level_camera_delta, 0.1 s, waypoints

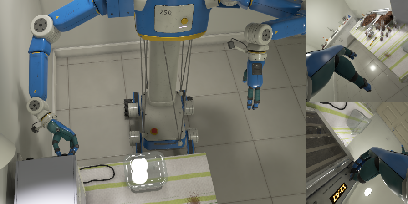R -297 1430 744, 13 0 -99, 95 30 13, 18, tips 12 26 124, 21 57 125, 4 60 125. L 366 1238 899, 0 100 0, -7 0 100, 96, tips 15 12 123, 21 -106 124, 4 -106 125. Base. Camera 1726, 2 82 57, 100 -2 0

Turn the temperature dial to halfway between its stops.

R502497498505500457486t504520494i500489496m500493497 L501501499500500500500 B500500500
